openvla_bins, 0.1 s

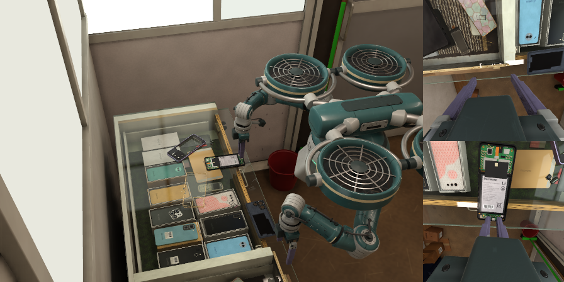R 124 52 1806, 0 73 68, -18 -67 72, 13. L 241 358 1416, 0 73 68, -22 -67 71, 80. Camera 1305, 0 -73 -68

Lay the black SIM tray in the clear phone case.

125 134 116 124 118 128 134 128 128 128 128 128 128 255
